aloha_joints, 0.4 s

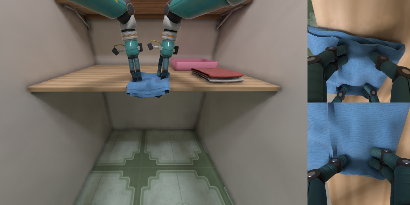R joints 111 18 -71 25 90 -79 25, 690 -19 829, 8 14 -99, 99 7 9, 39, tips 0 -29 145, 12 28 147, -12 27 147. L joints 112 36 -88 47 -76 72 39, 683 94 829, 9 -13 -99, 99 8 8, 40, tips 0 29 145, 12 -27 146, -12 -28 147. Torso joints 398. Base. Head 2 28. Camera 188 3 952, 88 3 -47, 3 -100 0
[1.958, 0.620, -1.539, 0.827, -1.329, 1.262, 0.674, 0.31, 0.000, 0.029, 0.145, 0.012, -0.027, 0.146, -0.012, -0.028, 0.147, 1.932, 0.316, -1.235, 0.437, 1.567, -1.382, 0.439, 0.31, 0.000, -0.029, 0.145, 0.012, 0.028, 0.147, -0.012, 0.027, 0.147, 0.398, 0.000, 0.000, 0.000, 0.034, 0.489]

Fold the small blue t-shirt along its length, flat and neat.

[1.962, 0.652, -1.549, 0.908, -1.341, 1.245, 0.757, 0.32, 0.000, 0.030, 0.145, 0.012, -0.028, 0.146, -0.012, -0.028, 0.146, 1.930, 0.325, -1.231, 0.455, 1.567, -1.387, 0.408, 0.31, 0.000, -0.030, 0.145, 0.012, 0.028, 0.146, -0.012, 0.027, 0.147, 0.397, 0.000, 0.000, 0.000, 0.033, 0.489]
